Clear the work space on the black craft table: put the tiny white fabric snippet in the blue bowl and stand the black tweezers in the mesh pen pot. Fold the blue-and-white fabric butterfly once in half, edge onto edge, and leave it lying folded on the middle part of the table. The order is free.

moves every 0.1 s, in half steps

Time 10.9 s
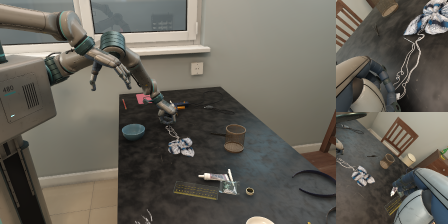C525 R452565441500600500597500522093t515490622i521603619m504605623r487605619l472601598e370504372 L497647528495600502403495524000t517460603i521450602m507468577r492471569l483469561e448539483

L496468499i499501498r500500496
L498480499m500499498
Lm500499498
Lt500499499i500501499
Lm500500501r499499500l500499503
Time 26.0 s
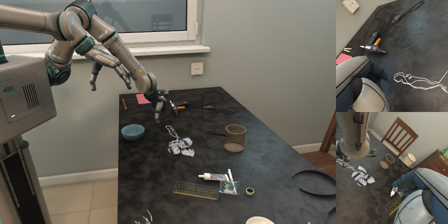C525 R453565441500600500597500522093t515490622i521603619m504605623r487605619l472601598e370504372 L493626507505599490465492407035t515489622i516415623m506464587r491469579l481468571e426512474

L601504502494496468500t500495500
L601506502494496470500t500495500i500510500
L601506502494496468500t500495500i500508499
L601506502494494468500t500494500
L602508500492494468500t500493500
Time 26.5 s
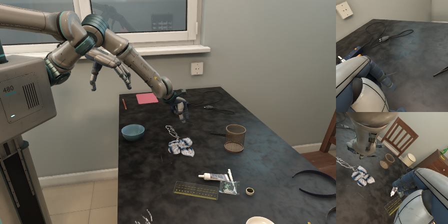C525 R452565441500600500597500522093t515490622i521603619m504605623r487605619l472601598e370504372 L522627508533593486467497406017t515481622i516434623m506464587r491469579l481468571e436525470

L601512502493494466500t500491500
L593514501494496468500t500490500
L580518497495498477500t500495500i500499501
L565524496496498486500t500496500
L554532496t500496499i500501500m500500499r500500499l501500499
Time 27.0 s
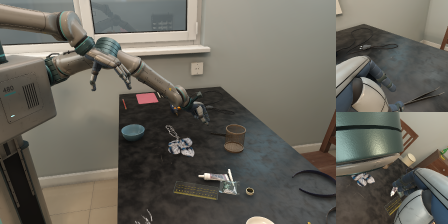C525 R453565441500600500597500522093t515490622i521603619m504605623r487605619l472601598e370504372 L547631508554582483470500405007t515471622i516435623m506464587r491469579l481468571e445544469

L548540496t501491497i501507499m500502496r500501496l501500497
L543540494t500497499i500502500m500500499r500500499l501500500
L532534494t500495499i501506499m500501499r500500498l501500499e516544527
L516518497t499504501i499497500m500499502r500499501l500499502
Lt499504501
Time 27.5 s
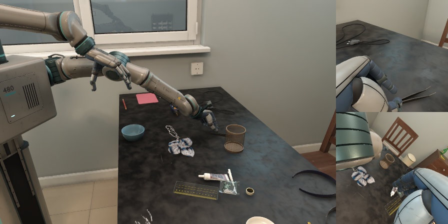C525 R453565441500600500597500522093t515490622i521603619m504605623r487605619l472601598e370504372 L557640506554582483470500405000t516464621i516440622m506464585r491469577l482468569e450557476

hold
hold
L500514500i500502500
L502526501
L499528502i500501500
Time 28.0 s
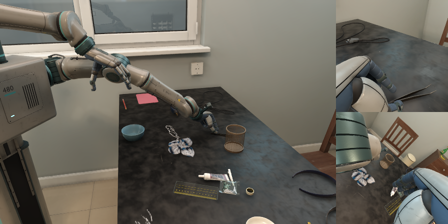C525 R452565441500600500597500522093t515490622i521603619m504605623r487605619l472601598e370504372 L557643506554582483470500405003t515469622i516438622m506464586r491468578l482467570e451559476

L500522500i500498500
L500518500
L499516502
Li500501500
Lt498501501i499498501
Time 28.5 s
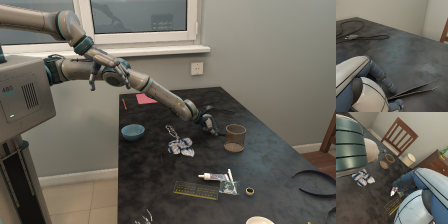C525 R452565441500600500597500522093t515490622i521603619m504605623r487605619l472601598e370504372 L557646506555582483470500405003t517468621i516436622m506464586r491468578l482467570e451563476

L502514501
Lt498500500i499496500
L500514500t498494499i500502500m500501499r500501498l501501499
Lt499489497i501508498m500502496r500501496l501501496
L500512500l502501496
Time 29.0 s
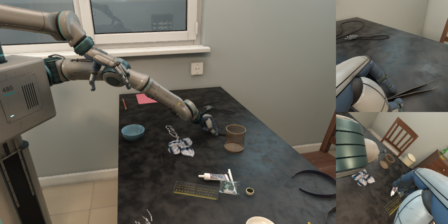C525 R452565441500600500597500522093t515490622i521603619m504605623r487605619l472601598e370504372 L557646506555582483470500405000t517464621i516437622m506465585r491469577l482468569e451563476

Li501508498m500502496r500501496l502500496
Lm501502496r500501496l502500496
Li500503500m501502496r500501496l501501496
L499508497m500501496r500501496l501501496
Lm500501496r500501496l500501496
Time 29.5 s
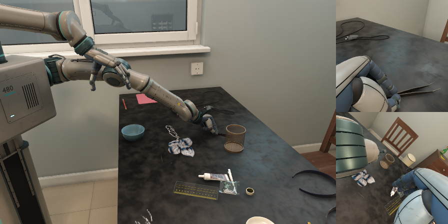C525 R452565441500600500597500522093t515490622i521603619m504605623r487605619l472601598e370504372 L557646506555582483470501405000t516458619i516441622m507467580r492470571l483469562e451563476

Lt500495500i501506499m500501496r500501496
Li501507498m500501496r500501496l500500497
Lt500494499m500501496r500500496
Lt499495499i501507498m500501496r500500496
Lm501501496r500500496
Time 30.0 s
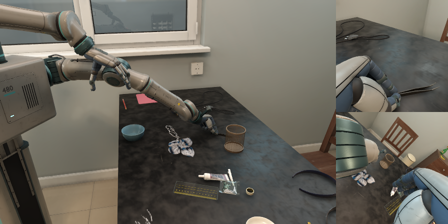C525 R452565441500600500598500522093t515490622i521603619m504605623r487605619l472601598e370504372 L556646506555582483470500405000t517457620i517442621m506468575r492471566l483469557e451563476

Lm501500496
hold
hold
L502502501
L502496501
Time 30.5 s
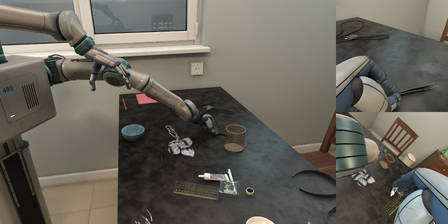C525 R452565441500600500597500522093t515490622i521603619m504605623r487605619l472601598e370504372 L557646506555582483470500405000t517457620i517442621m507467571r492472565l483469557e451562476

L500488500
L498480499t499497499i500504499r500499498
L498474499t500498500i500502500m499500502r500499500l501500503
L497474501i500501500m499500504r500499502l501500505
L497486501t500497499i501503499m500499505r500499503
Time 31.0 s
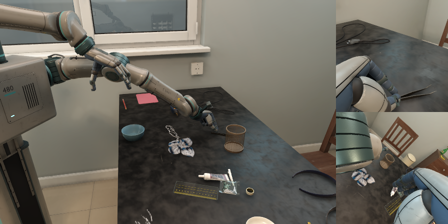C525 R452565441500600500597500522093t515490622i521603619m504605623r487605619l472601598e370504372 L556640506555582483470500405000t516457621i517444621m507467573r492471567l483470559e450557475

Lt500496499i501505499
Lt500494498i501505498m500500502r499500499
Lt500494498i500506498m500500501r499500497l500499500
Lt500493497i501506498m500501499r500500496l500499499
Lt500496499i500503499m500501498l500500498
L500500500t500498500i500501500
Lt499510503i499488502m500500501
Lt498530505i498475502m500499503r499500502l501500502
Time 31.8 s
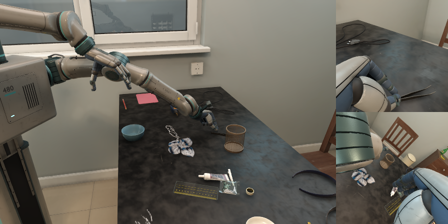C525 R452565441500600500597500522093t515490622i521603619m504605623r487605619l472601598e370504372 L556640506555582483470500405000t516458622i516442621m507467573r492470566l483469558e450557475

Lt498541503i499463500m500500508r499499505l500499506
Lt500539499i499465496m500499507r499499509l500500505
Lt501526497i500477496m500499505r500499506l500499509
Lt501516497i500487497m499497508l500499507
Lr500499503
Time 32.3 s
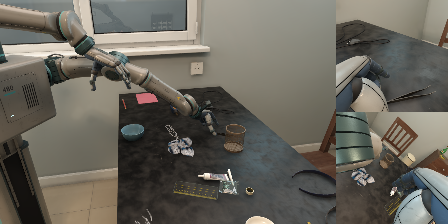C525 R452565441500600500597500522093t515490622i521603619m504605623r487605619l472601598e370504372 L556640506555582483470500405058t515506623i515399619m507466582r492469575l482469567e450557475

Lm500498505r500499503
L499500502501502504500t500490499i500511503l500499503
L499500504504504514500i500511503
L497500508506506524500i500511503
L495500509508510531500t500493498i500508497
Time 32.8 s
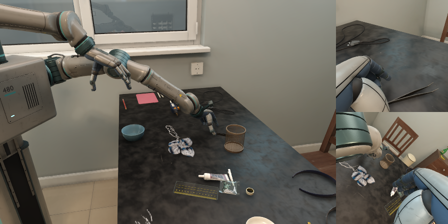C525 R452565441500600500597500522093t515490622i521603619m504605623r487605619l472601598e370504372 L555641507546587484468499405048t515499622i515407622m506464587r492468578l482468570e451555481

L494500511506510530500t500490490i501513484
L497500509505508523500t500489486i501512483
L498500506504504514500t501489487i501509487
L499500502502502507500t501489490i501510495
Lt501489494i501510499
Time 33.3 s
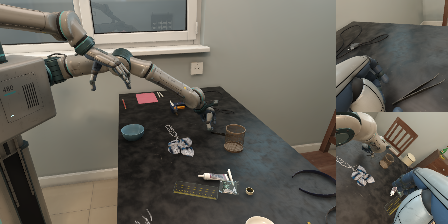C525 R452565441500600500597500522093t515490622i521603619m504605623r487605619l472601598e370504372 L554641509528595485462497407024t516483607i516424606m507464587r492468578l482468570e453556489

Lt501489497i501512499
Lt501488499i501505500
Li501505500
Lt500502500i500501500
Lt500503499i501505498m500501497r500501497l501500498
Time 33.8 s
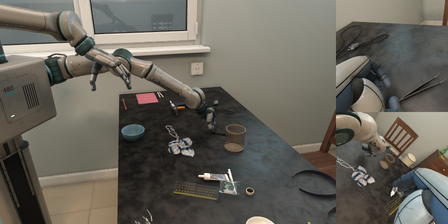C525 R452565441500600500597500522093t515490622i521603619m504605623r487605619l472601598e370504372 L554641509528595485462497407005t517469604i518435605m507464587r492468578l482468570e453556489

Lt500501500i500502500m499500500r500501500l501500500
R500504500 Lt500497500i500502500m500500501l500500501
R500512500e500512500 Lt500496500e500502500
R500518500e500520500 L501498498t500499499i500502499m500499500r500500499l500500501e497504501
R500522500e500526500 Lt500499500i500500499r499500500e497504501
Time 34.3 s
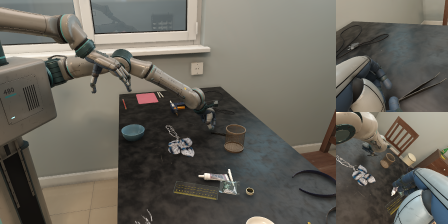C525 R452567441500600500597501522093t515490622i521603619m504605623r487605619l472601598e370506372 L553641509528595485462497407003t517469604i518437605m506464587r492469578l482468571e453557489

R500526500e500528500 Lt500499500e496504501
R500532500e500532500 Li500499500m500500501e496508501
R500536500e500536500 Le495510502
R500538500e500540500 Le494512504
R500538500e500540500 Le492514504
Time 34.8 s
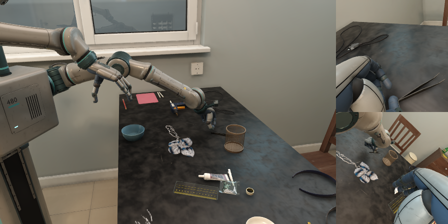C525 R452576441500600500597501522093t515490622i521603619m504605623r487605619l472601598e370515372 L554641509528595485463497407002t517468604i518437604m506463587r491469579l481468571e451559489

R500540500e500540500 Le493514502
R500540500e500538500 Le492514504
R500542500e500540500 Le492516504
R500540500e500540500 Le492518504
R500534500e500538500 Le492518504
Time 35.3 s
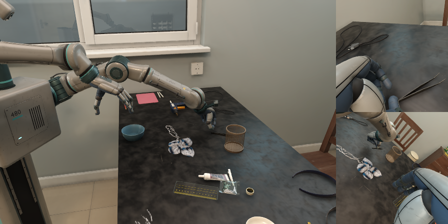C525 R452588441500600500597501522093t515490622i521603619m504605623r487605619l472601598e370526372 L553641509528595485463497407002t517468604i518437604m506463587r491469579l481468571e449563490

R500530500e498534499 Le494518504
R500526500e500526500 L500500500e495514502
R500522500e500520500 L500502500e497512503
R500516500e500516500 Le497510501
R500508500
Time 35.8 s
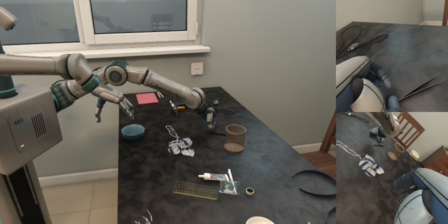C525 R452594441500600500597501522093t515490622i521603619m504605623r487605619l472601598e370534372 L553641509528595485463496407002t517468604i518437604m506463587r491469579l481468571e448567491

hold
hold
R500502500
hold
hold
L503504499502502507500
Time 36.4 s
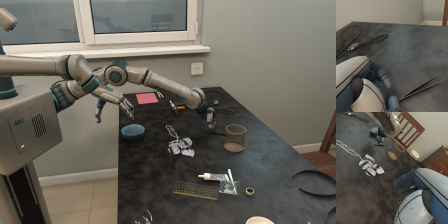C525 R452595441500600500597500522093t515490622i521603619m504605623r487605619l472601598e370534372 L553641509527595485463496407002t517468604i518437604m506463587r491469579l481468571e448567491

L503506499505504515500
L504510499508504520500
L504510499507504522500
L502510501506504519500
L502508501504504512500
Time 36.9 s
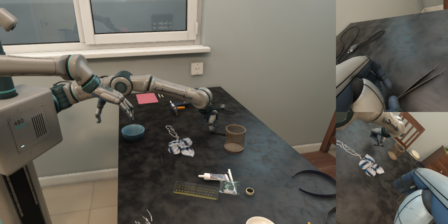C525 R453595441500600500597500522093t515490622i521603619m504605623r487605619l472601598e370534372 L554644509509599491460495409002t517468604i518437604m506463587r491469579l481468571e452579492

L500504500504502508500
hold
L500500500500500500500
hold
L502502501
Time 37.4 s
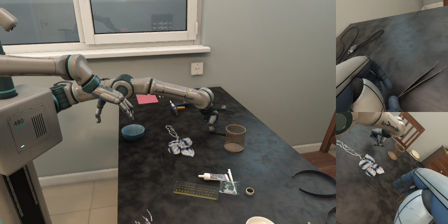C525 R452595441500600500597500522093t515490622i521603619m504605623r487605619l472601598e370534372 L554644509507599491459495409002t517468604i518437604m506463587r491469579l481468571e453583492

L503514499
L502524494
L501524496
L501520498
L500518500
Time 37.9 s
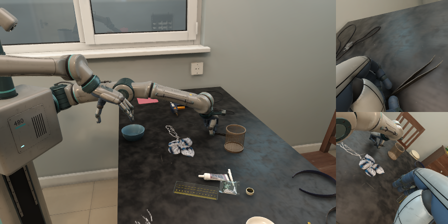C525 R452595441500600500597500522093t515490622i521603619m504605623r487605619l472601598e370534372 L554649508507599491459495409002t517468604i518437604m506463587r491469579l481468571e453587492

L500518500
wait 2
Li499499501
Li499499502
Lt500495500i500503501
L500510500
L500512500i500504500
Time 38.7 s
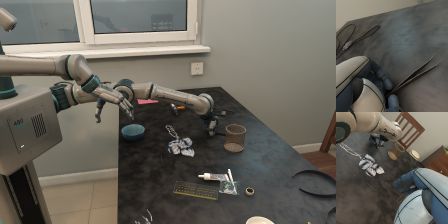C525 R452595441500600500597500522093t515490622i521603619m504605623r487605619l472601598e370534372 L554651508508599492459495409000t517464604i519440603m506464587r491469579l481468571e453588492

L499512497t500498500i500504500
Lt500498500i500504500
Li500504500
Lt500498501i500504500
Lt500497501i500500501
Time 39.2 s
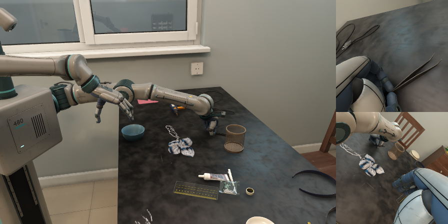C525 R452595441500600500597500522093t515490622i521603619m504605623r487605619l472601598e370534372 L554651508508599491459495409000t517461603i520446603m506464587r491469579l481468571e453589492

Lt501498499i501503498m500500499r500500498l501500499
Lt502493496i502507495m500502496r501501496l502500497
Lt502490494i502511492l502501496
Lm500502496r500501496l502501496
Lt502489494i500510493m500502496r500501496l502501496
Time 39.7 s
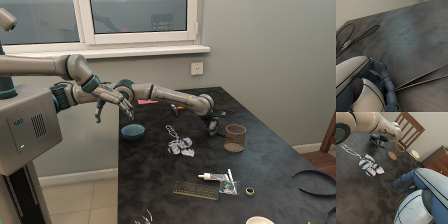C525 R452595441500600500597500522093t515490622i521603619m504605623r487605619l472601598e370534372 L554651508508599491459495409000t517459602i521448601m506466583r492470575l483469567e453589492

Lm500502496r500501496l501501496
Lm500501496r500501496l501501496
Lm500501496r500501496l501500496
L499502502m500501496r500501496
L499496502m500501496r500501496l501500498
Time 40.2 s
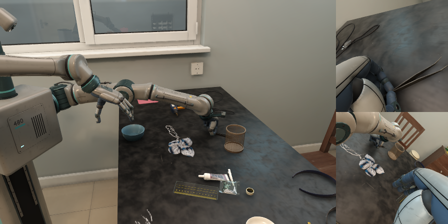C525 R452595441500600500597500522093t515490622i521603619m504605623r487605619l472601598e370534372 L554651508507599491459495409000t518459602i520448602m506468577r492471570l484470560e453588492

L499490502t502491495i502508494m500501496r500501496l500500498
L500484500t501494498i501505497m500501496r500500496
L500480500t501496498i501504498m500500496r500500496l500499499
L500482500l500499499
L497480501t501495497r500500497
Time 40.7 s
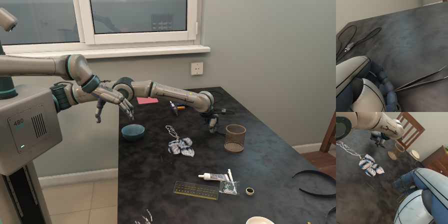C525 R452595441500600500597500522093t515490622i521603619m504605623r487605619l472601598e370534372 L554647508507599491459495409000t518460603i520448602m507468571r492472566l483470557e453586492

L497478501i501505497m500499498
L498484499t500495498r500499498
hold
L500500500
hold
